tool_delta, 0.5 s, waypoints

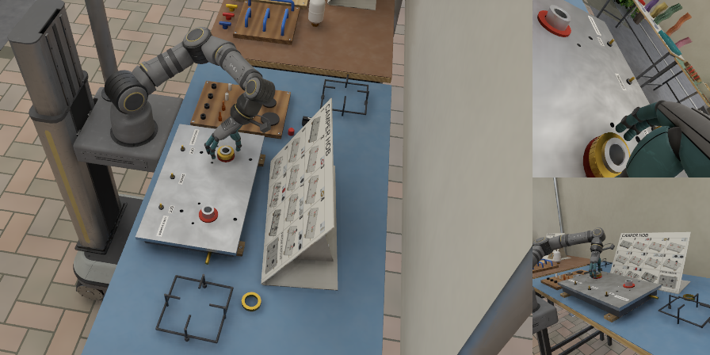R -82 1166 1103, 1 100 1, -95 1 -33, 62, tips 12 2 105, 20 76 105, 5 76 105. Base. Camera 1229, 2 76 65, 100 -3 0

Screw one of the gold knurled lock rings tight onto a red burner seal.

R500499500500500383501t500501500i500500500m500500500 B500500500
